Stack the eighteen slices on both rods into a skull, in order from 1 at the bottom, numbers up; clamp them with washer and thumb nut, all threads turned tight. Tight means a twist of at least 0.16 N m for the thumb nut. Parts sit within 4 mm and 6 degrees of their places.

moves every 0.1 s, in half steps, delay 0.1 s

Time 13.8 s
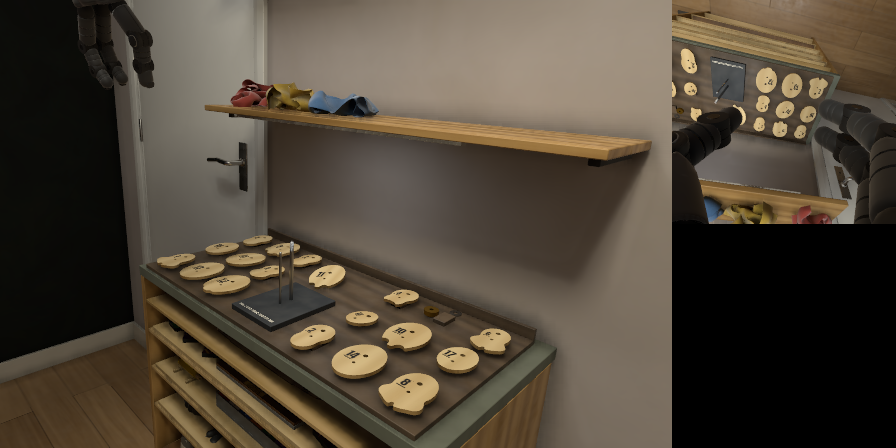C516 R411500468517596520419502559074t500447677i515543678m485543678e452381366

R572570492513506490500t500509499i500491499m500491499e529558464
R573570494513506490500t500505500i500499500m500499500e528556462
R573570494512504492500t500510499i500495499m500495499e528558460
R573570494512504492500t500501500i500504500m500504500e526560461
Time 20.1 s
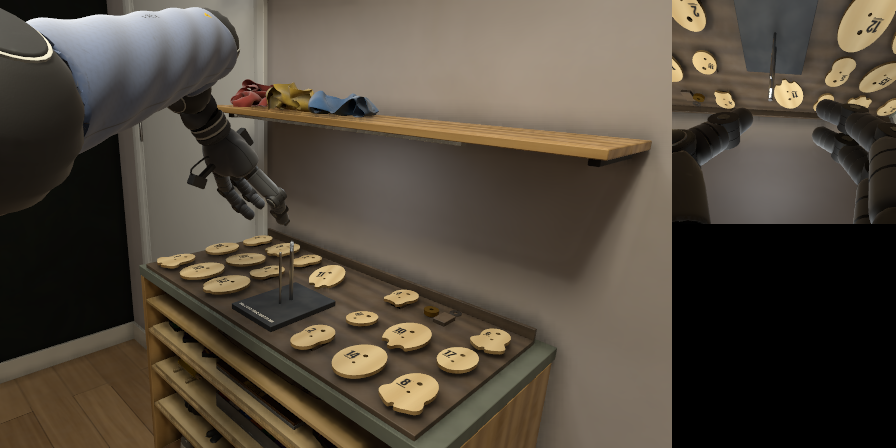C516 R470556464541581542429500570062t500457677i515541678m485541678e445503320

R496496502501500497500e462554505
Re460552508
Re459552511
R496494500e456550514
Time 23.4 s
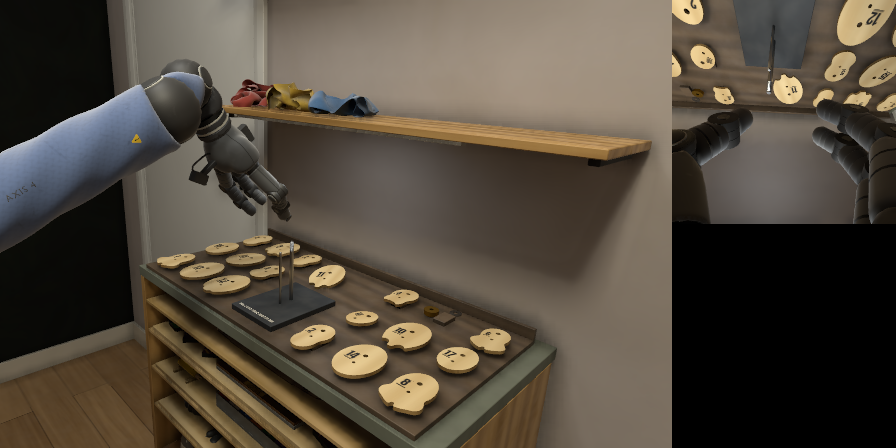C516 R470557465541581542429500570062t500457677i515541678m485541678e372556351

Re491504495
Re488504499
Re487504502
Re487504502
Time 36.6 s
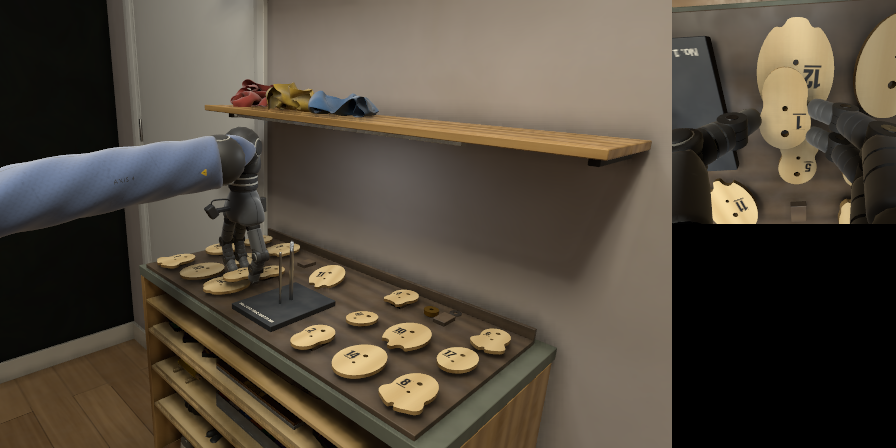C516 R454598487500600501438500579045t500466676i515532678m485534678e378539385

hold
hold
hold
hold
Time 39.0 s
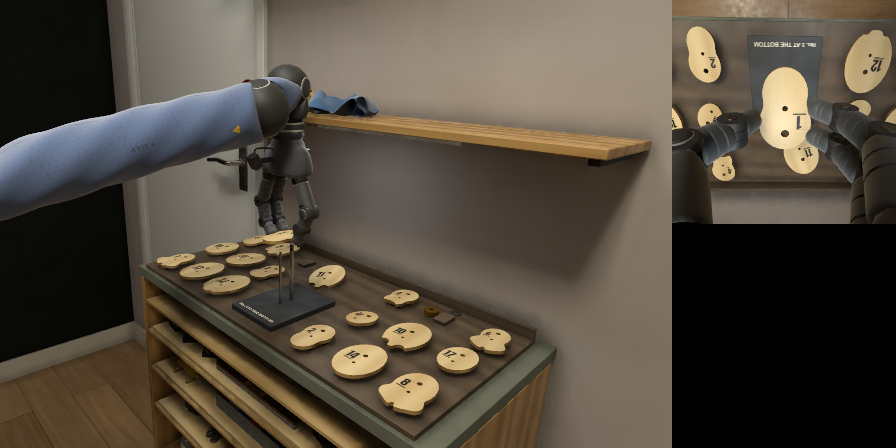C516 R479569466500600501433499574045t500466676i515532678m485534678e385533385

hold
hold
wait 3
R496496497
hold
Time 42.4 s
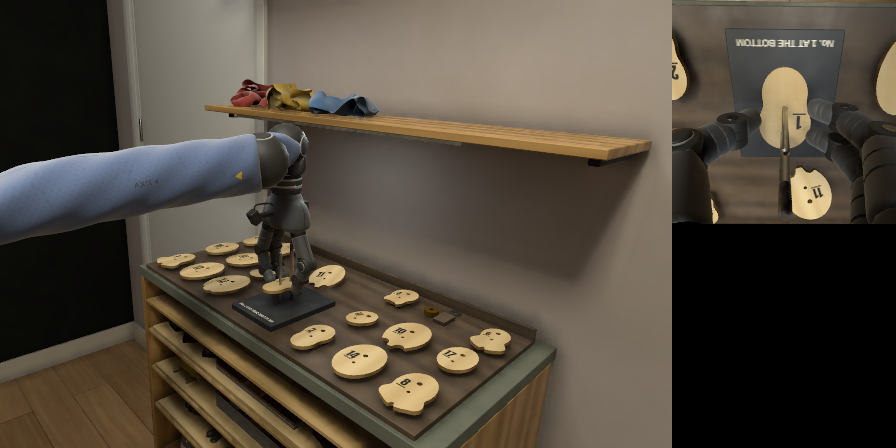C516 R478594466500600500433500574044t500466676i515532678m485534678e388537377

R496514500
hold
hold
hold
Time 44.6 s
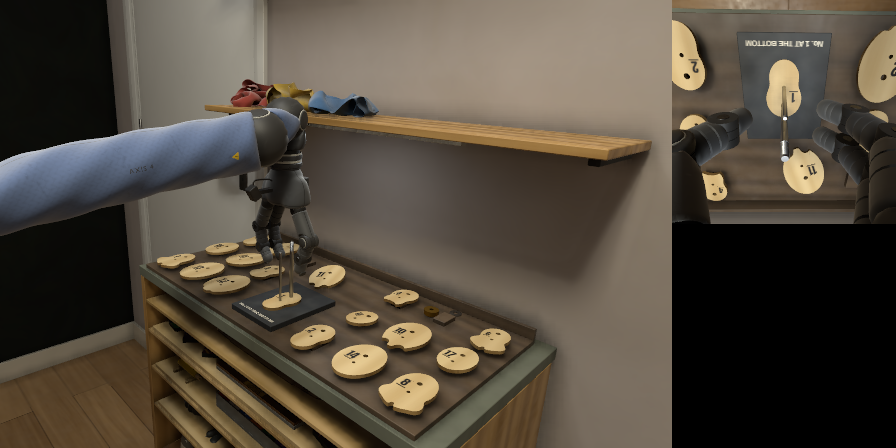C516 R478580466500600501433499574063t500457676i515542678m485542678e385536381

R506442488
R516466473
R531484450
R544496430
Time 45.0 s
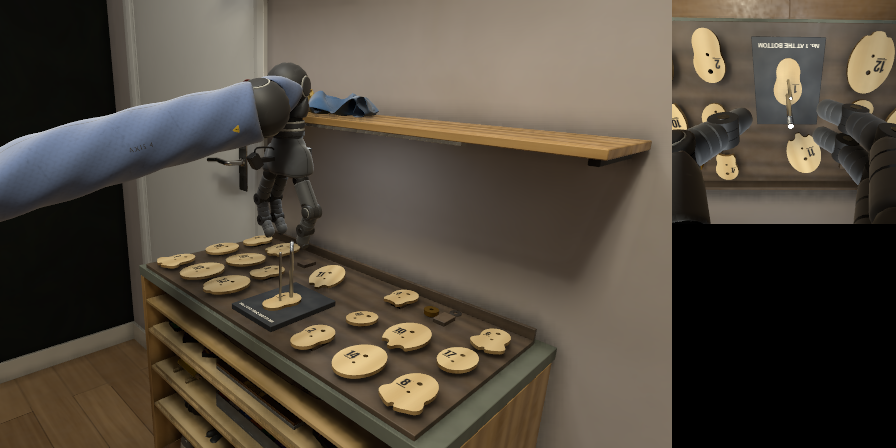C516 R480568463500600501433499574063t500457676i515542678m485542678e385533385

R550512419
R548530415
R537550425499502498500
R523572442
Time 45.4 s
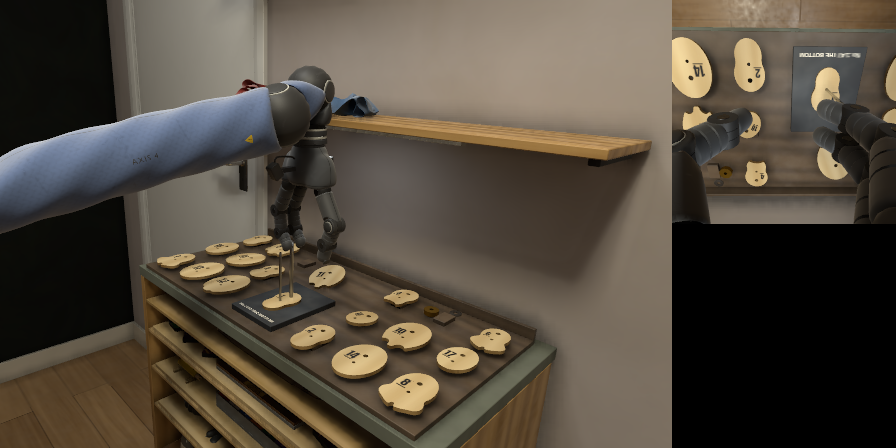C516 R491571447500600501433499574063t500457676i515542678m485542678e388536379

R512584456
R506580466500502500500
R502568472
R501554479499502498500
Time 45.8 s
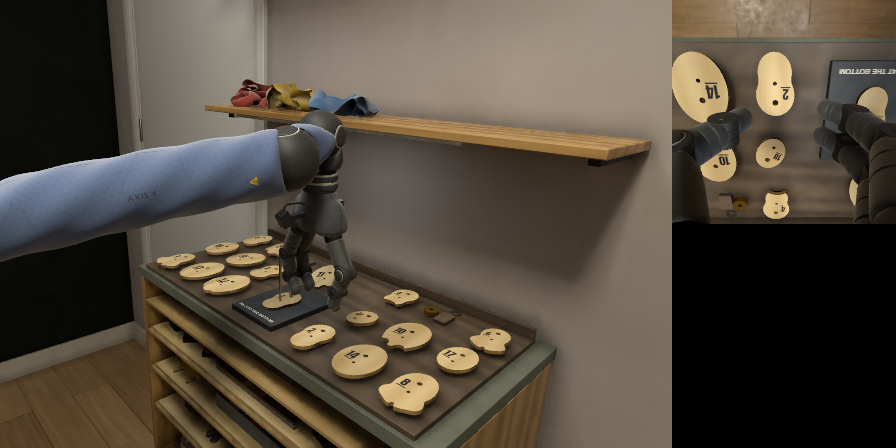C516 R494586438500600500434500575063t500457676i515542678m485542678e389540369

R498540487
R497526495
R498512496
hold
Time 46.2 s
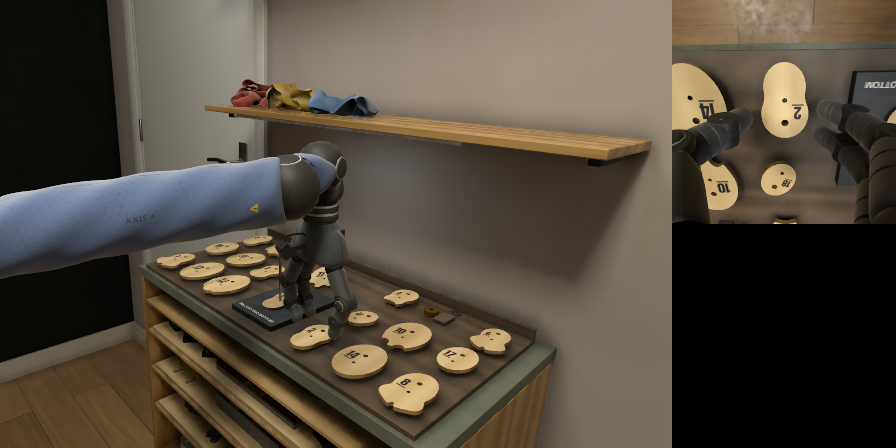C516 R495598434500600500435500576063t500457676i515542678m485542678e390542363

hold
hold
R496502500
R494508501501502502500
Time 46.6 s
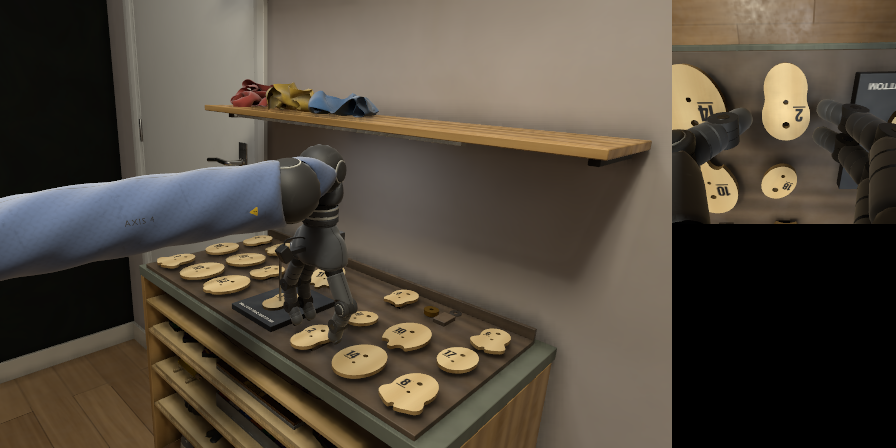C516 R495598434500600500435500576063t500457676i515542678m485542678e390542363

R496510500
R498510501
R498508501
R497506499
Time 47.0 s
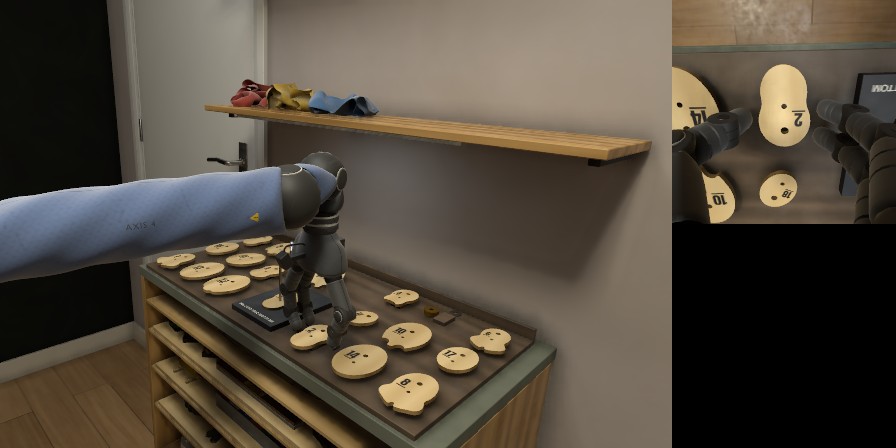C516 R495602434499600500436499576063t500457676i515542678m485542678e390542363

hold
hold
hold
Rt500505500i500495500m500495500
hold
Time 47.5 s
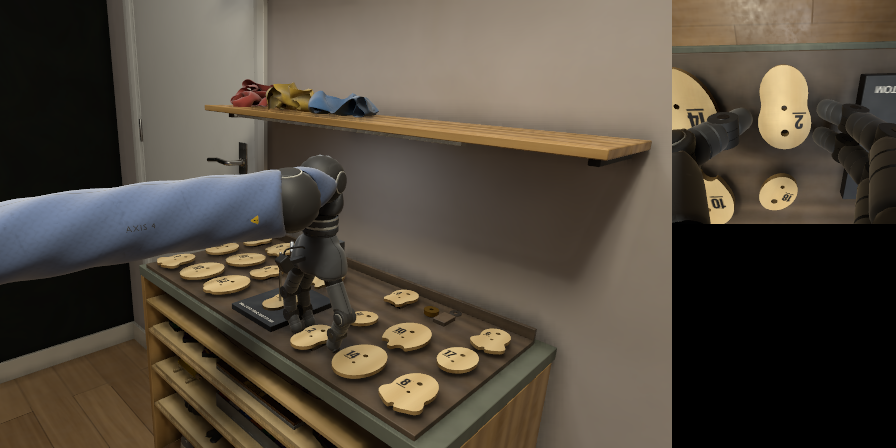C516 R495602434499600500435499576063t500457676i515542678m485542678e390543362

Rt500505500
Rt500505500i500495500m500495500
Rt500505500i500495500m500495500
Rt500505500
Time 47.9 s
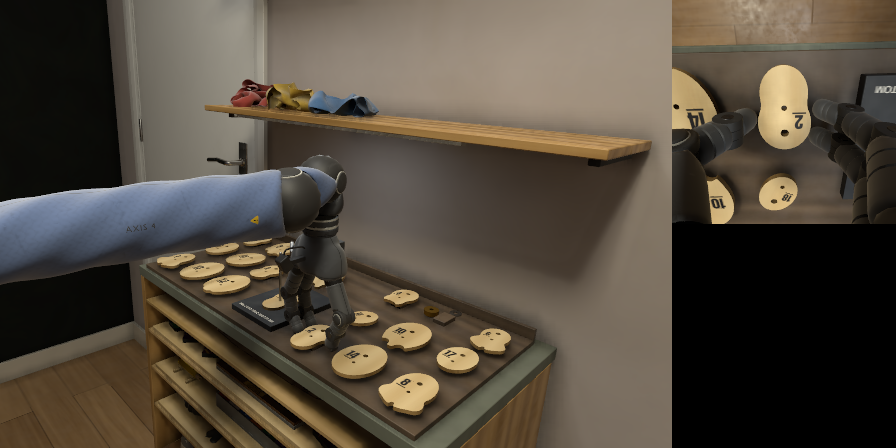C516 R495602434499600500435499576054t500461676i515537678m485537678e390543362

Rt500499500i500495500m500501500
Rt500502500i500499500m500498500
Rt500508498i500495499m500494499
Rt500514497i500492498m500490498
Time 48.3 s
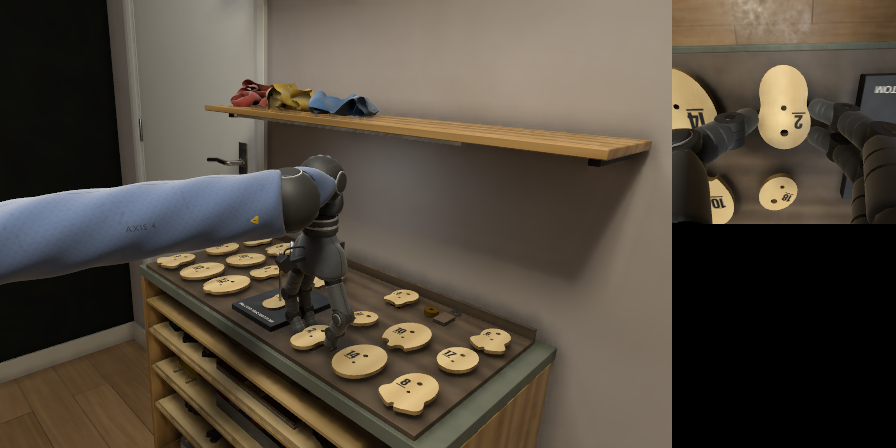C516 R495602434499600500435499576049t500463677i515533678m485536678e390543362

Rt500515496i500490498m500489498
Rt500515496i500489497m500488497
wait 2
R497478499
R496458502
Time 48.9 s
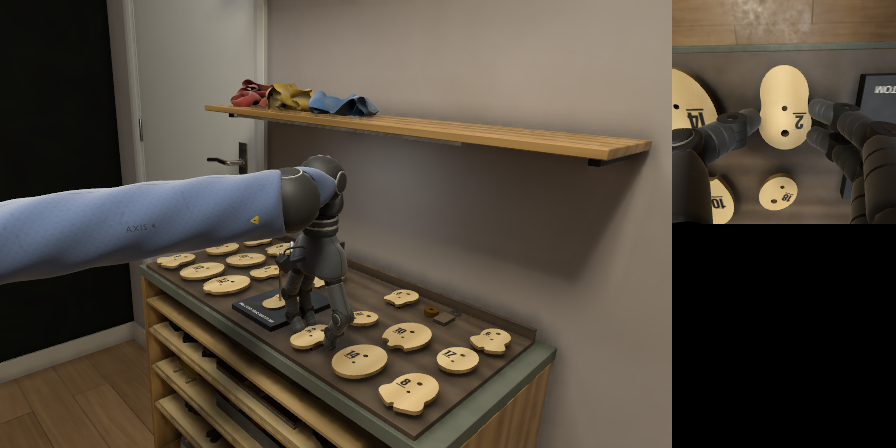C516 R495602434499600500435499576046t500466676i515533678m485535678e390543362

R494436507
R495422513
R494408525
R490400536
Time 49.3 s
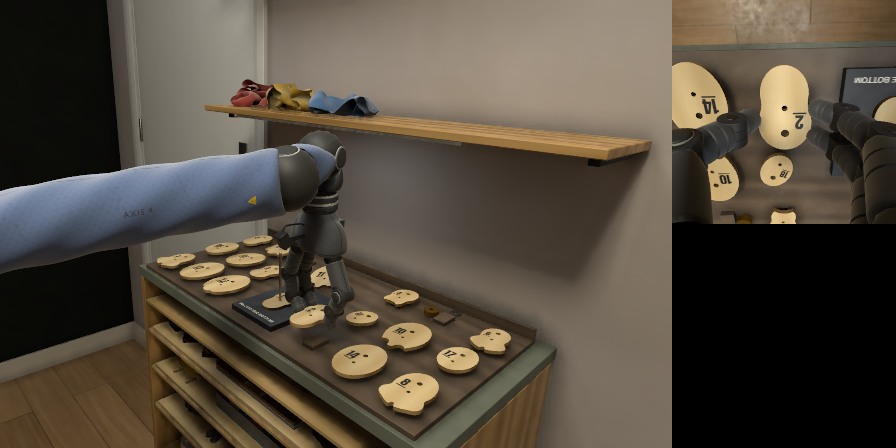C516 R495591435500600501435499576046t500466676i515533678m485535678e389541367

R483404544
R477414553
R464438564
R456460570
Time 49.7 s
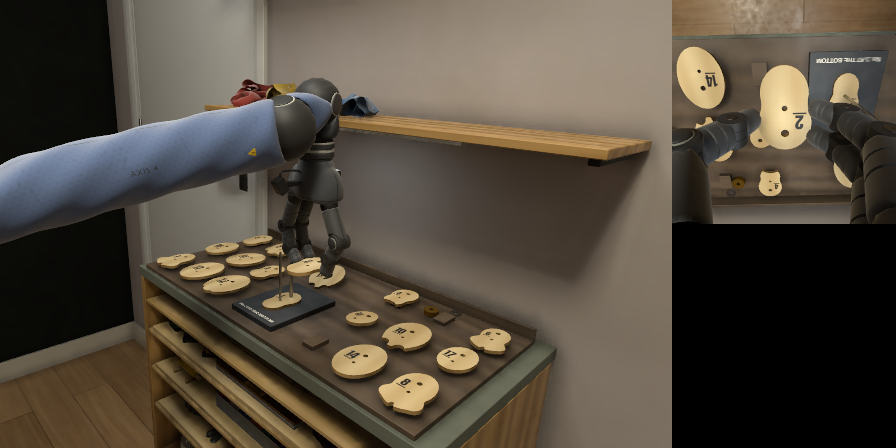C516 R492572445500600501435499576046t500466676i515533678m485535678e388536377

R451482570
R454492566502498499500
R460498555
R469500541
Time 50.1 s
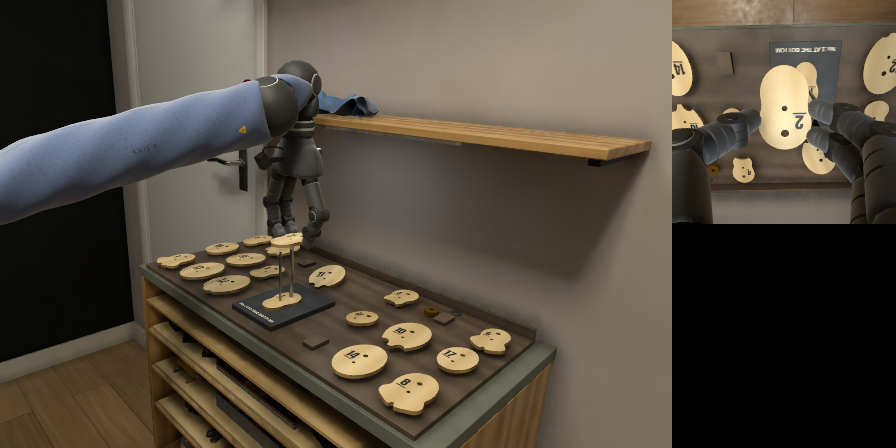C516 R483567460500600500435500576046t500466676i515533678m485535678e386534384

R479506526
R490510511
R495506503500500500500
hold
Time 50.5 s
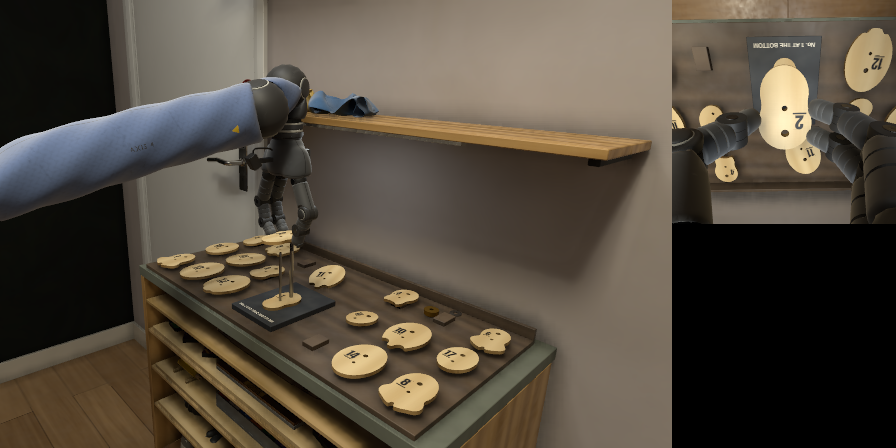C516 R479569466500600500435500576046t500466676i515533678m485535678e385533385

hold
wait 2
R497498499
R497502499
R497506499
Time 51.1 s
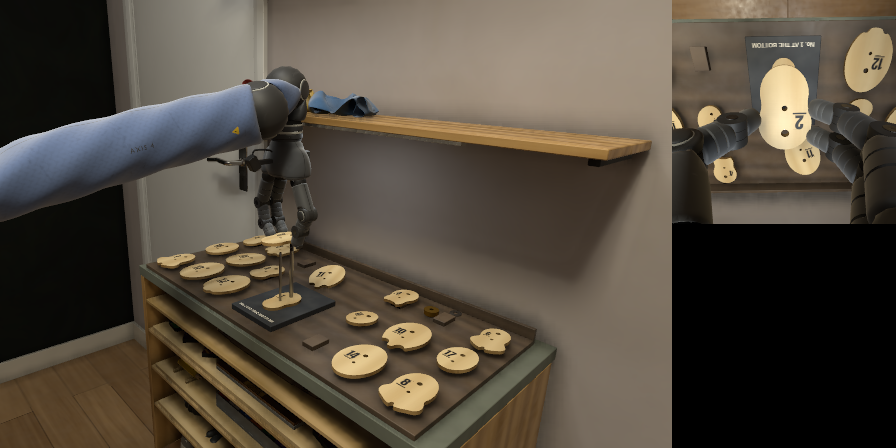C516 R478570466500600500435500576046t500466676i515533678m485535678e385533385

R497506499
R497506499
R497504499
hold
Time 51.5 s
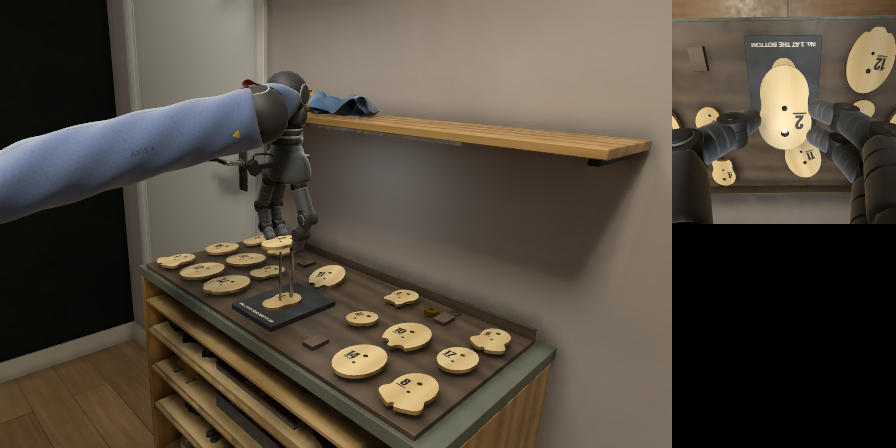C516 R479572466500600500435500576046t500466676i515533678m485535678e385534384

hold
hold
R497504499
R497514499
R497522499
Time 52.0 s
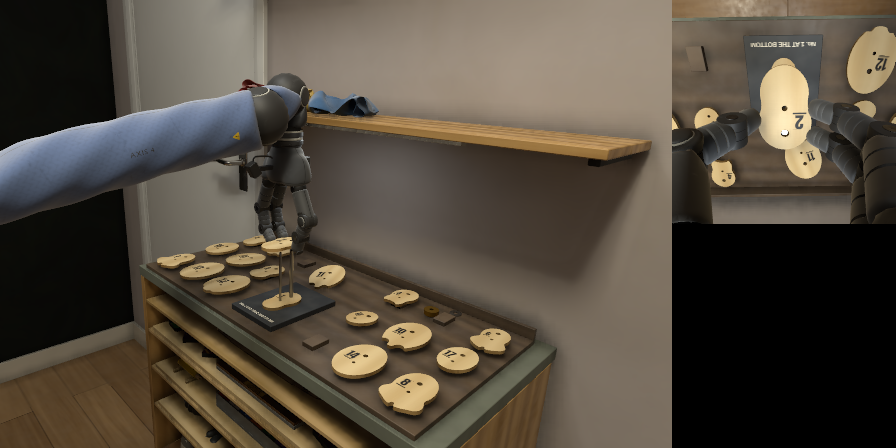C516 R479573466500600500435500576046t500466676i515533678m485535678e385534384

R497526499
R497538499
R497554499
R497560499
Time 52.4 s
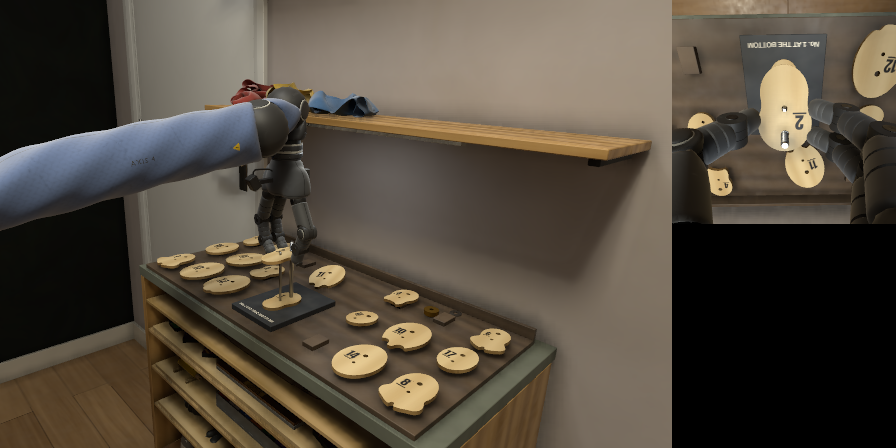C516 R478578466500600500435500576046t500466676i515533678m485534678e386535382

R497562499
R497558499
R497550499
R497536499
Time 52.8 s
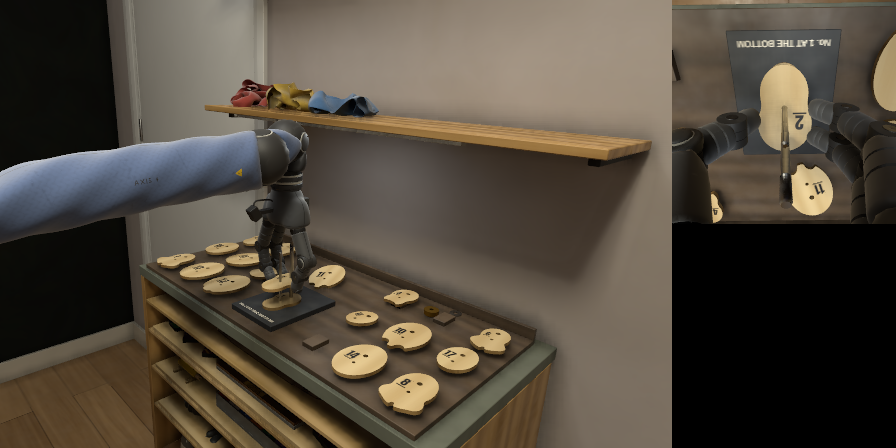C516 R478594466500600500435500576046t500466676i515533678m485534678e388537377

R497520499
R498506501
hold
R497496499
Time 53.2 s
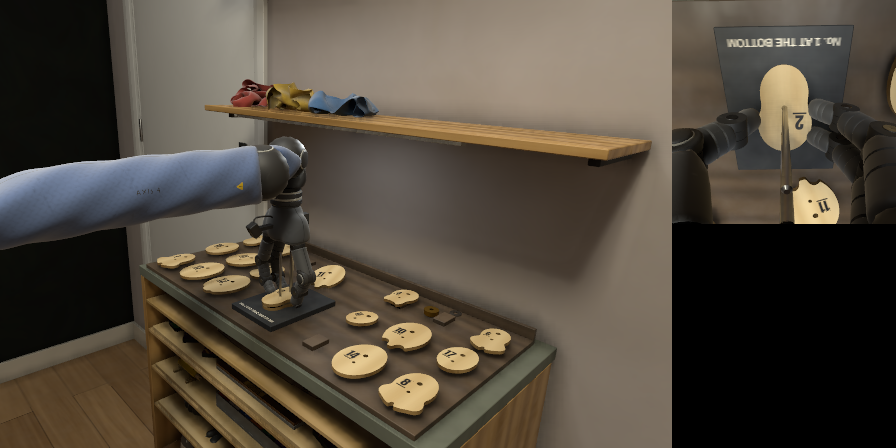C516 R478600466500600500435500576046t500466676i515533678m485534678e388537376

hold
Rt500511497i500492498m500491498
Rt500504499i500497499m500497499
Rt500499500i500501500m500501500
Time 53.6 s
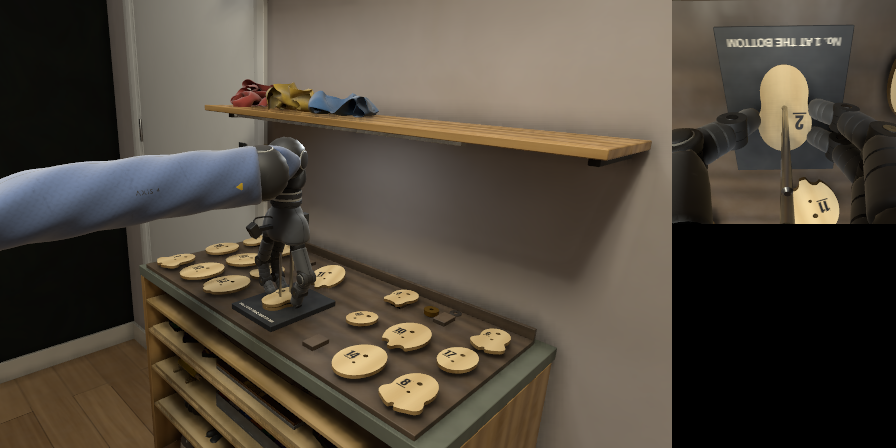C516 R478600466500600500435500576047t500465676i515533678m485535678e388537375

Rt500498500i500502500m500502500
Rt500497500i500503500m500503500
Rt500496500i500504500m500504500
Rt500493500i500507500m500506500
Rm500504500
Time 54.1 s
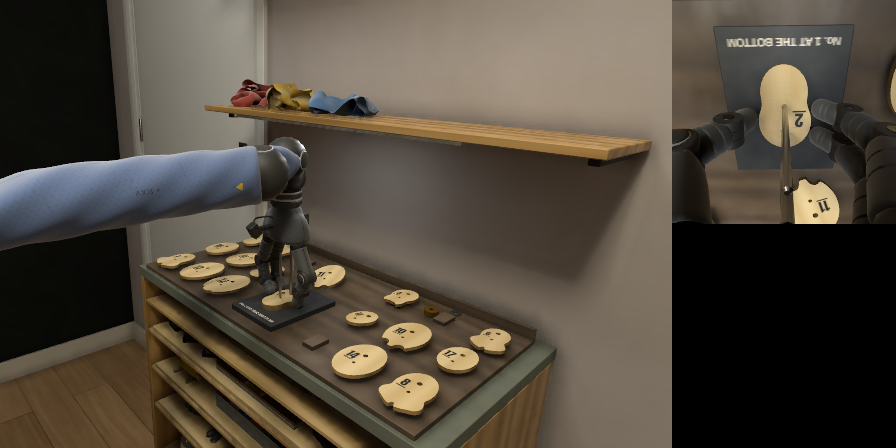C516 R479600466500600500435500576053t500462676i515536678m485538678e388537375

hold
hold
R497492499
R497478499
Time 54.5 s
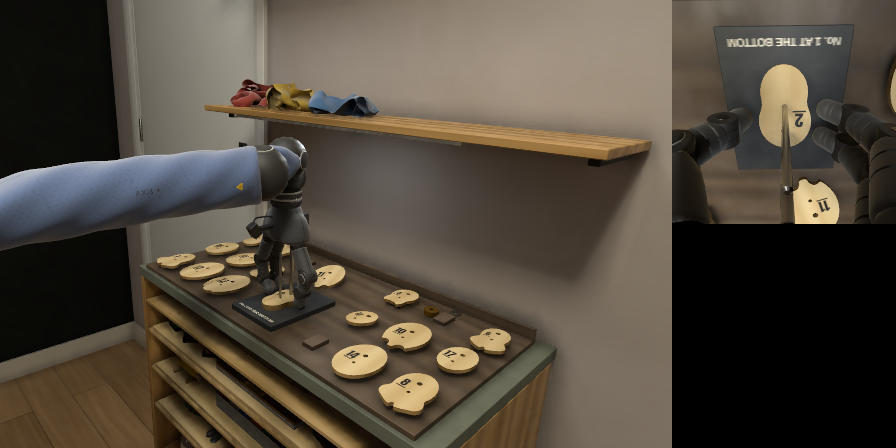C516 R479600466500600500435500576063t500456676i515542678m485542678e388537375

R497458499
R496434502
R496414500
R497404499
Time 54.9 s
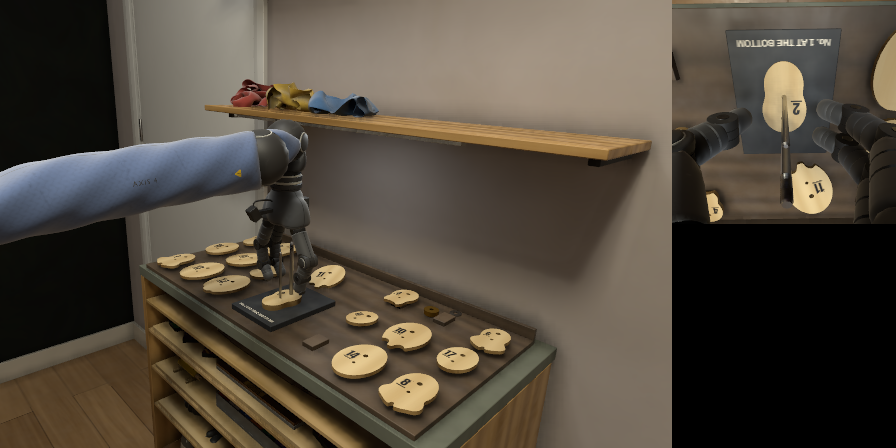C516 R479592466500600501435500576063t500456676i515542678m485542678e387537378

R497404499
R496416500
R493430503
R476456514
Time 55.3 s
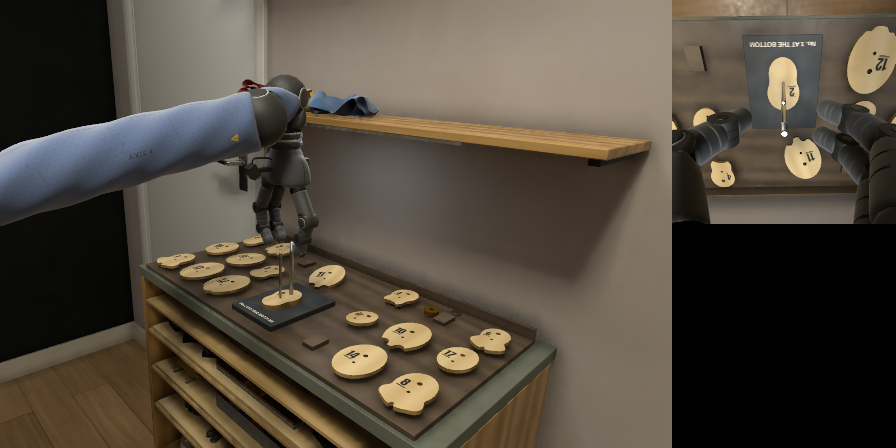C516 R478571466500600501435499576063t500456676i515542678m485542678e384534384

R453478527
R431494542
R418500550
R407510555
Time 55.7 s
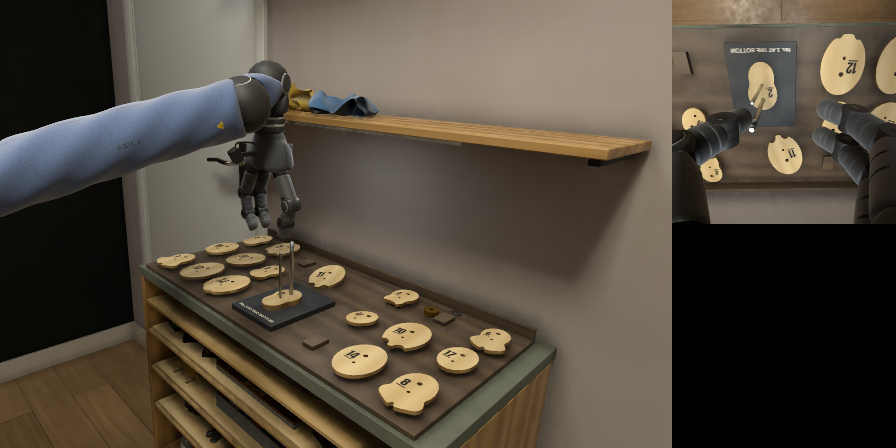C516 R468568473500600500435500576063t500456676i515542678m485542678e380534388

R406516554
R407524551501498502500
R408532548
R409540546
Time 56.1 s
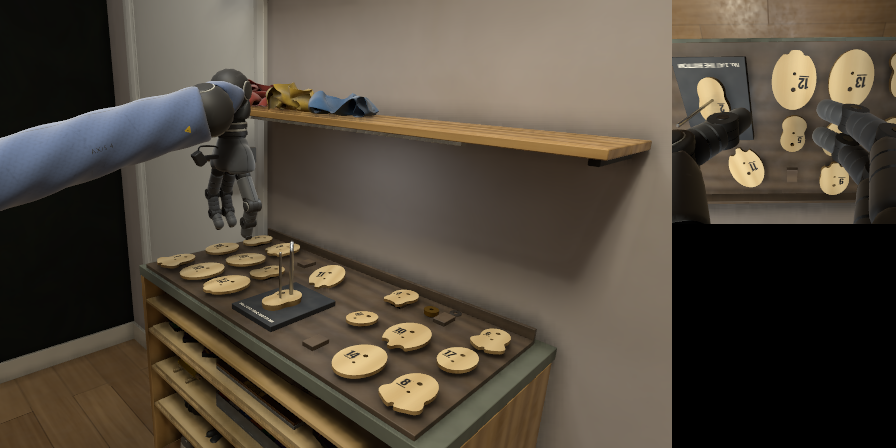C516 R449572485500600500434500575063t500456676i515542678m485542678e370537390

R409544546
R411542545502498499500
R409542546
R409544546
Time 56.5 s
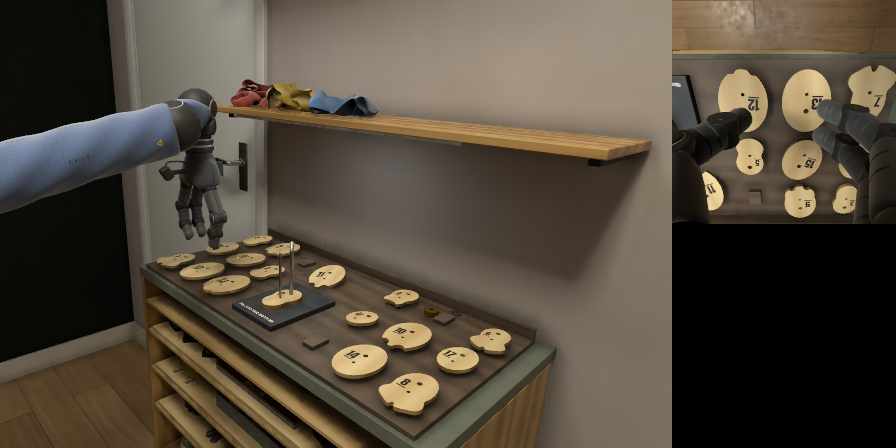C516 R430582495501600500434501575063t500456676i515542678m485542678e363540389

R412542544501498502500
R421538540
R430534535
R442530528
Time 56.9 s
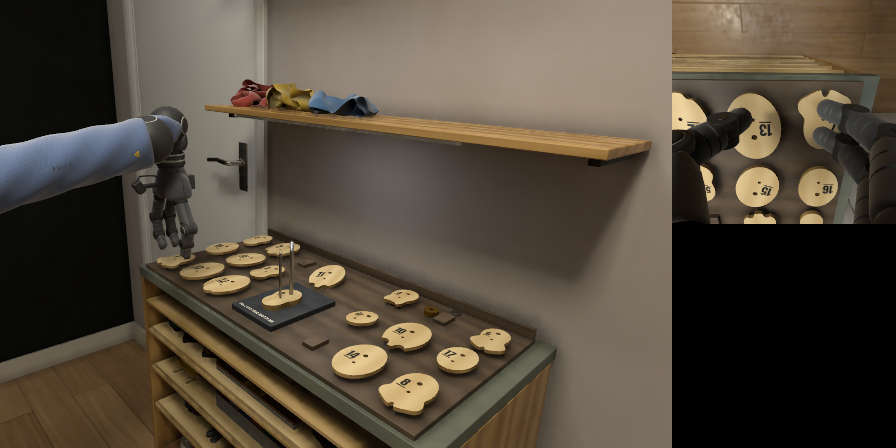C516 R412592504500600499433501574063t500456676i515542678m485542678e358541390

R457526521
R475520512
R490516502
R496508500
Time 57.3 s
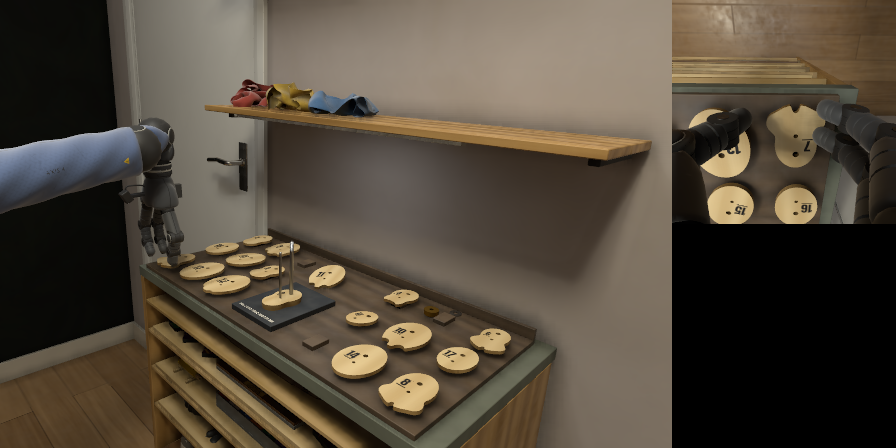C516 R405597508500600500433500574063t500456676i515542678m485542678e356541390

hold
R497496499
R497496499500498500500
hold
